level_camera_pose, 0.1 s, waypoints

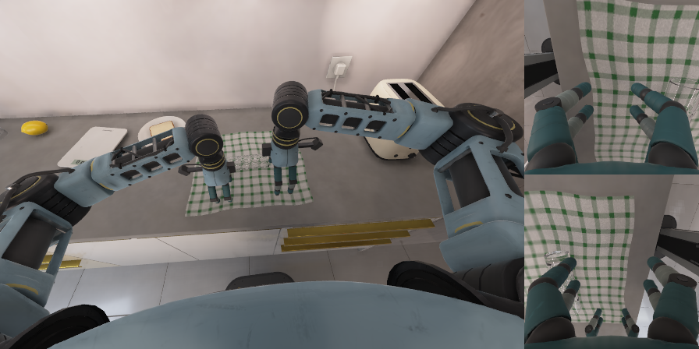R 53 419 286, 0 100 0, 12 0 -99, 95, tips 19 -55 131, 19 56 131, -19 56 131, -19 -56 131. L -120 474 266, 0 100 0, -11 0 99, 53, tips 18 34 131, 19 -35 132, -19 -35 131, -19 35 131. Base. Camera 539, 0 83 56, 100 0 0
R513605322500600500512500401095t500500500i500500500m500500500r500500500 L470619316500600500489500599053t500500500i500500500m500500500r500500500 B500500500

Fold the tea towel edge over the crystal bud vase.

R511612321499600500512500401076t500511500i500489500m500489500r500511500 L470622317500600500489500599048t500497500i500504500m500504500r500497500 B500499500
